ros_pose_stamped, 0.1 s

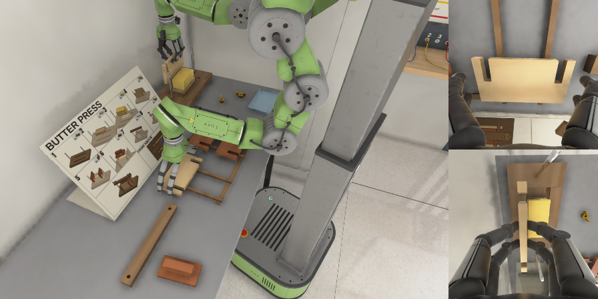R 655 -24 160, 0 -1 -100, -96 -29 1, 5, tips 18 -10 145, 18 11 146, -18 10 145, -18 -11 146. L 297 333 31, 0 -1 -100, -25 97 -1, 126, tips 18 94 133, 18 -95 133, -18 -94 134, -18 95 133. Base. Camera -200 742 819, 41 -54 -74, -79 -61 0
right_pose: {position: {x: 0.6545, y: -0.0240, z: 0.1601}, orientation: {x: 0.804, y: -0.594, z: 0.003, w: 0.007}}
right_gripper: {position: 0.0049}
right_thumb: {thumb_x: 0.0184, thumb_y: -0.0103, thumb_z: 0.1454}
right_index: {index_x: 0.0184, index_y: 0.0105, index_z: 0.1457}
right_middle: {middle_x: -0.0184, middle_y: 0.0104, middle_z: 0.1454}
right_ring: {ring_x: -0.0184, ring_y: -0.0107, ring_z: 0.1458}
left_pose: {position: {x: 0.2971, y: 0.3327, z: 0.0314}, orientation: {x: 0.125, y: -0.992, z: 0.004, w: 0.001}}
left_gripper: {position: 0.1261}
left_thumb: {thumb_x: 0.0185, thumb_y: 0.0943, thumb_z: 0.1328}
left_index: {index_x: 0.0184, index_y: -0.0952, index_z: 0.1333}
left_middle: {middle_x: -0.0184, middle_y: -0.0941, middle_z: 0.1338}
left_ring: {ring_x: -0.0184, ring_y: 0.0945, ring_z: 0.1335}
base: {forward: 0.0000, left: 0.0000, turn_left: 0.000}

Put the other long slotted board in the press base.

right_pose: {position: {x: 0.6530, y: -0.0243, z: 0.1468}, orientation: {x: 0.804, y: -0.594, z: 0.003, w: 0.006}}
right_gripper: {position: 0.0000}
right_thumb: {thumb_x: 0.0184, thumb_y: 0.0184, thumb_z: 0.1268}
right_index: {index_x: 0.0184, index_y: -0.0324, index_z: 0.1137}
right_middle: {middle_x: -0.0184, middle_y: -0.0295, middle_z: 0.1165}
right_ring: {ring_x: -0.0184, ring_y: 0.0294, ring_z: 0.1173}
left_pose: {position: {x: 0.2951, y: 0.3322, z: 0.0246}, orientation: {x: 0.125, y: -0.992, z: 0.004, w: 0.000}}
left_thumb: {thumb_x: 0.0185, thumb_y: 0.0890, thumb_z: 0.1360}
left_index: {index_x: 0.0184, index_y: -0.0920, index_z: 0.1357}
left_middle: {middle_x: -0.0184, middle_y: -0.0900, middle_z: 0.1366}
left_ring: {ring_x: -0.0184, ring_y: 0.0904, ring_z: 0.1363}
